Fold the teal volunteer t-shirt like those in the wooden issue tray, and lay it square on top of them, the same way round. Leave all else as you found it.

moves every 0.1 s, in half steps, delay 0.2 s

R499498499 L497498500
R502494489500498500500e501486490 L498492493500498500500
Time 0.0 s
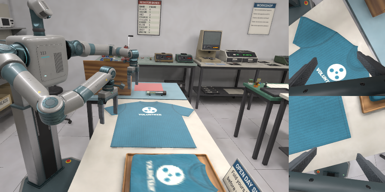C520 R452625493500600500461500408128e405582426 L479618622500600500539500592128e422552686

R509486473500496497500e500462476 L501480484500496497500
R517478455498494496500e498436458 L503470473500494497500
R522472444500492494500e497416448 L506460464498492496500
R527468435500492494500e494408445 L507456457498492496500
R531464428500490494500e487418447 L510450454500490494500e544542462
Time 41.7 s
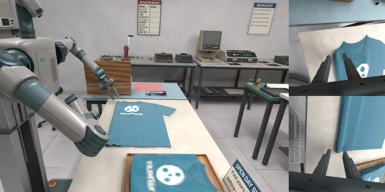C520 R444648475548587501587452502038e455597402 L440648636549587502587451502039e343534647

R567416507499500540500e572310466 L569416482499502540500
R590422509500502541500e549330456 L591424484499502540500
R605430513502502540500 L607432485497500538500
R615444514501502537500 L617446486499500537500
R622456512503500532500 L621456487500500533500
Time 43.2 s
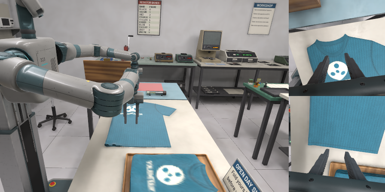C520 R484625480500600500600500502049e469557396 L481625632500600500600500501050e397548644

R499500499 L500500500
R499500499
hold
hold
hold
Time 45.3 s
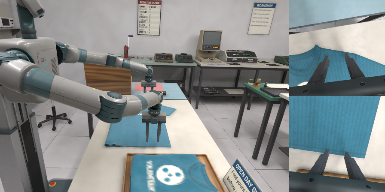C520 R516655478500600500600500502049e469571409 L512655637500600500600500501050e430565623

R497522497 L497522497
R497514497 L497512497e518504487
Le515500490
hold
hold
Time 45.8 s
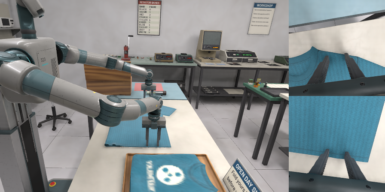C520 R516660478500600500600500502049e468573410 L512660637500600500600500501050e431567622

hold
R497504497500500500493 L497502497500500500493
hold
hold
L497502497500500500504
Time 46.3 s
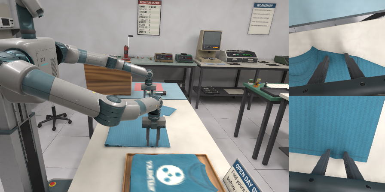C520 R516660478500600500600500502042e468573410 L512660637500600500600500501050e432566622

hold
hold
R497504497500500500504 L499502499
hold
R497504497500500500490 L499502499500500500493
hold
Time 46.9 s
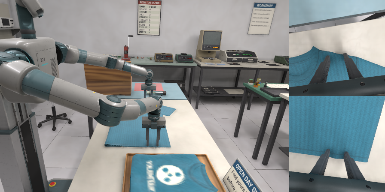C520 R516660478500600500600500502046e468573410 L512660637500600500600500501044e432566621

hold
hold
R499504499500500500494 L497502497501500499494
hold
hold
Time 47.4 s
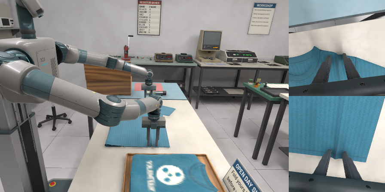C520 R516660478500600500600500502036e468573410 L512660637500600500600500502037e432567621

hold
hold
R497504497500500500493 L499502499500500500493
hold
R498504496500500500494 L499502499500500500494
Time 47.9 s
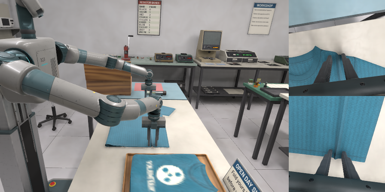C520 R516660479500600500600500502024e468573410 L512660637500600500600500501024e432566622

hold
hold
R498504496500502500494 L497502497500500500494
hold
hold
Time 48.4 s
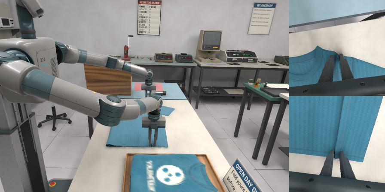C520 R516660479500600500600500502012e468573410 L512660637500600500600500501012e432567621

R497504497500500500500
R497504497500500500495 L497502497501500501495
hold
hold
hold
R498504496500500500495 L499502499501500499495
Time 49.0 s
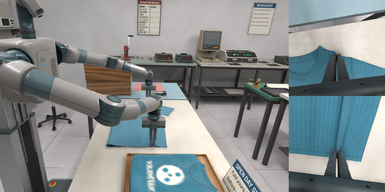C520 R516660479500600500600500501005e468573410 L512660637500600500600500502006e432567621

hold
hold
L496502499500500500500
hold
hold
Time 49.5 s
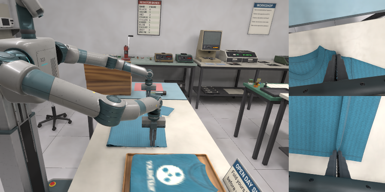C520 R516660479500600500600500501003e468573410 L512660637500600500600500501003e432566622

R493494496 L491492497
R484480496 L484478499
R474464495 L473462500
R463450496 L463448499
R453442495e505472474 L452440499
R447440495e505466472 L446438499
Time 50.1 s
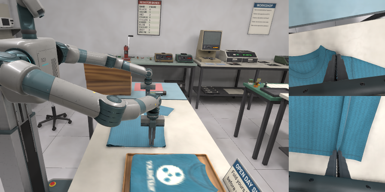C520 R513657478501600500600499501003e468572408 L510657637500600501600500501003e429565624

R445438495e503470473 L443438499
R443440496e502474474 L441438499
R440440497e502474477 L442438498
R440438497 L440436497
R440438497 L439438498
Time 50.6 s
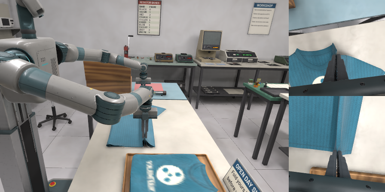C520 R503645478501600500600499501003e468566401 L499645638501600501600499501003e416558634

R440438497 L439438498
R440442497 L439440498
R440444497 L442440498
R446448496 L445446498
R452454496 L450452498
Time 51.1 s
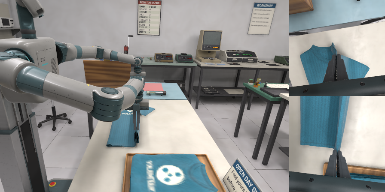C520 R490632478501600500600499501003e469560395 L486631637501600501600499501003e401550643

R466470496 L465468497
hold
hold
hold
R499498499
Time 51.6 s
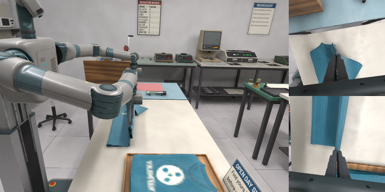C520 R483626477500600500600500501003e469557393 L479626637500600500600500501003e395547645

hold
hold
hold
R496496499 L496494499
hold
hold
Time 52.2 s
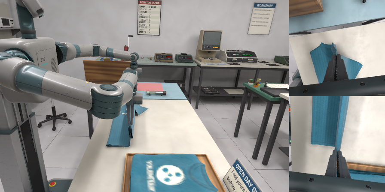C520 R483626477500600500600500501003e469557393 L479625637500600500600500501003e395547645

hold
R497496497 L497496497
hold
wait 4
R489490498 L489488498
R477482498 L477478498
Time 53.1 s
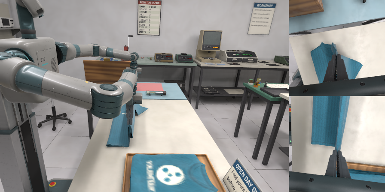C520 R483625477500600500600500501003e469557393 L479625637500600500600500501003e394547645

R467470497 L466468498
R459464497 L459462497
R455458496 L453458498
R449454496 L450454498
R446450496 L446450499
